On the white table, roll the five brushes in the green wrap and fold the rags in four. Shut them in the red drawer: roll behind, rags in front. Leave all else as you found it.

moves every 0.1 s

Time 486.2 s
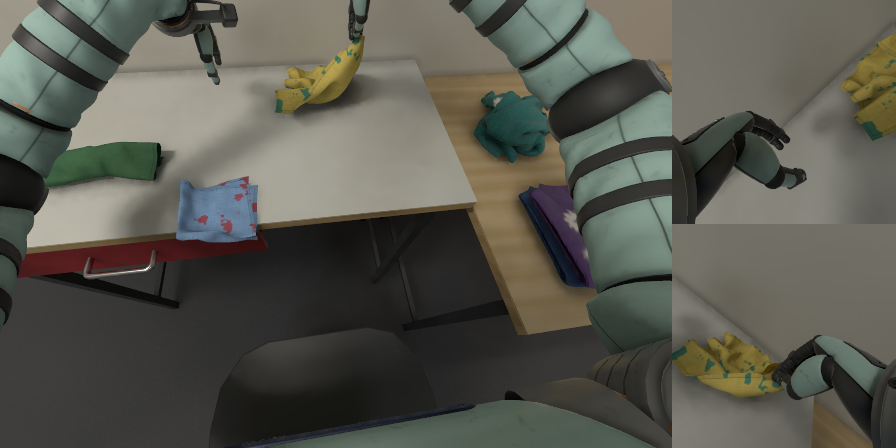C564 R510559372487599504494496600000t511543600i517540602m504547604e576544310 L446572366498600503522504402040t513486605i518434605m503434605e407556286 E492550

R508490499500502503500
hold
hold
hold
hold
hold
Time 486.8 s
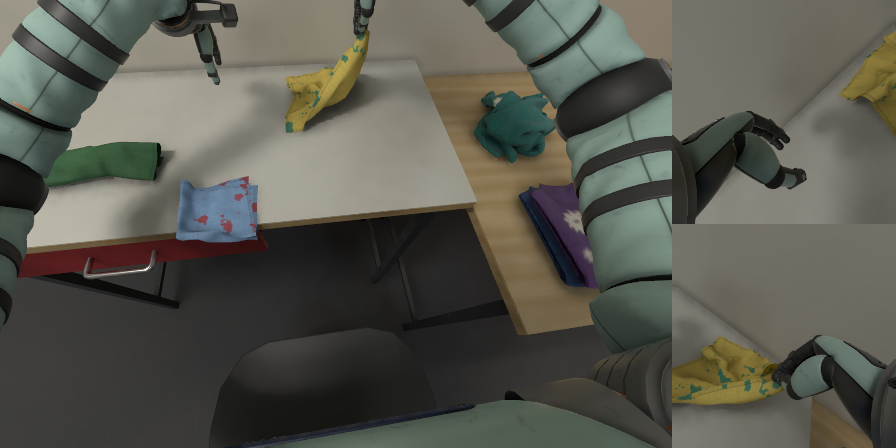C564 R511557372486599504495496600000t511543600i517540602m504547604e578544309 L446572366498600503522503402040t513486605i518434605m503434605e407556286 E492550

R500498498 L510501494500508500500t500499500
L520503491500516500500i500502500m500501500
L524504490500519500500t500496500
R500498499501500500500 L524505489500519500500t500499500m500502500
L524505489499519499500t500497500i500502500m500501500
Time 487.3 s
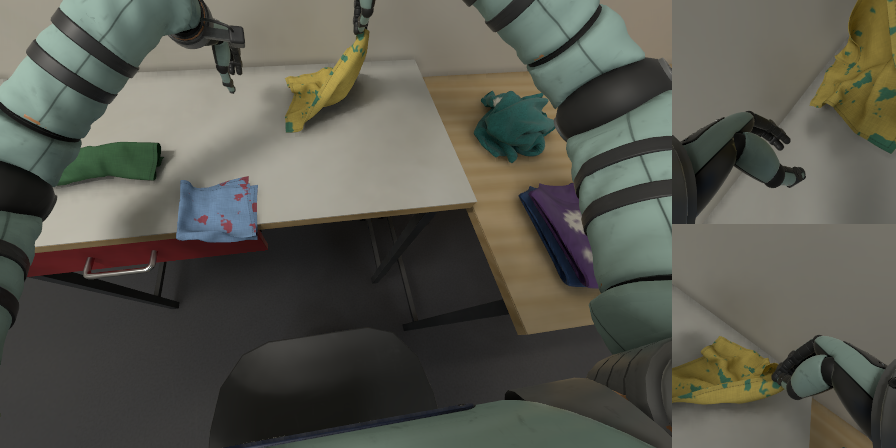C564 R511557372486599504495495600000t511543600i517540602m504547604e578544309 L456575362499600504495504400036t513484605i518436605m503435605e407559286 E492550

L525504489499518499500t501492499i500505500m500503500
L526506489499518500500t500499500i500501500m500500501
L526508490500519500500t500502500m500501500
L525511491500517499500
R500499498 L523514492500514499500
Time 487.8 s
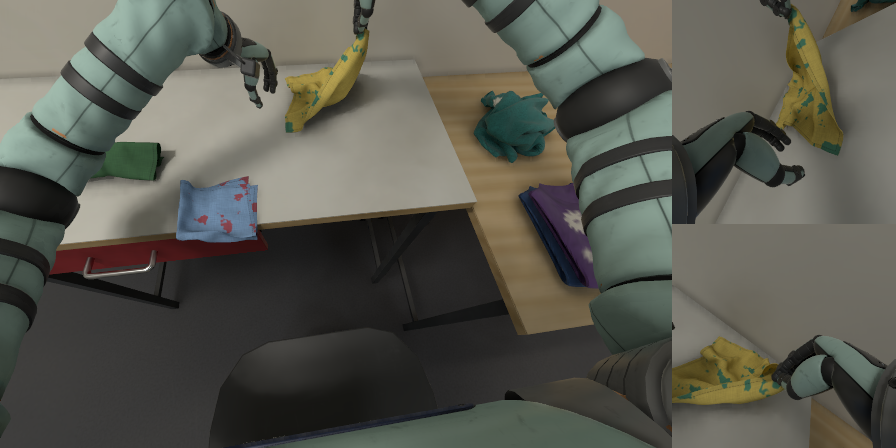C564 R511557372486599504495495600000t511543600i517540602m504547604e578544309 L470580356500600503462503408033t513483604i518438605m503437605e410563286 E492550

L522516492500513500500
L520516493500513500500
L513516495500508500500
L506516496
L501509498
